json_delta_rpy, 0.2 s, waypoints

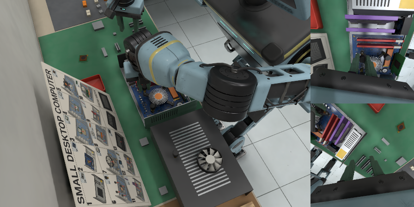R 401 -278 956, -1 0 -100, 70 -71 -1, 43. L 451 -87 870, 0 0 -100, -94 34 0, 17. Base. Camera 668 400 1641, -24 -45 -86, -87 50 -2

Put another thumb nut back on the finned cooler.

{"right": {"position": {"x": -0.1, "y": 0.0, "z": 0.0}}, "left": {"position": {"x": -0.9, "y": -0.1, "z": -2.5}, "rotation": {"roll": 0.0, "pitch": 0.0, "yaw": -0.1}, "grip": 0.12}}
